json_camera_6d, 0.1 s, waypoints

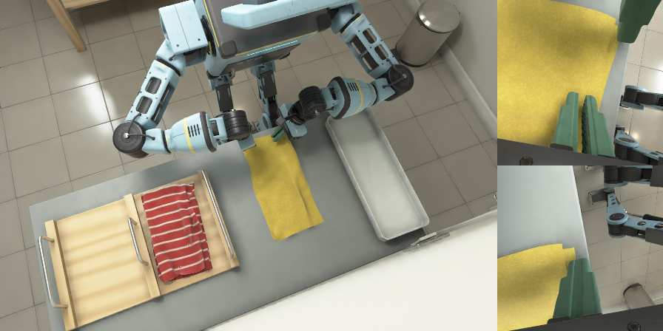R -6 -97 1296, 14 10 98, -38 -91 15, 0. L 94 -99 1294, -47 46 75, -36 -88 31, 6. Base. Camera 1205, 4 -35 -94
{"right": {"position": [-0.006, -0.097, 1.296], "rotation": [-0.913, 0.397, 0.092, -0.382, -0.912, 0.146], "gripper": 0.000}, "left": {"position": [0.094, -0.099, 1.294], "rotation": [-0.806, 0.119, -0.580, -0.356, -0.880, 0.314], "gripper": 0.006}, "base": [0.000, 0.000, 0.000]}

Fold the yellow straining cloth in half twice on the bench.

{"right": {"position": [-0.005, -0.097, 1.295], "rotation": [-0.913, 0.397, 0.092, -0.382, -0.912, 0.146], "gripper": 0.000}, "left": {"position": [0.094, -0.099, 1.294], "rotation": [-0.809, 0.118, -0.576, -0.353, -0.881, 0.316], "gripper": 0.007}, "base": [0.000, 0.000, 0.000]}
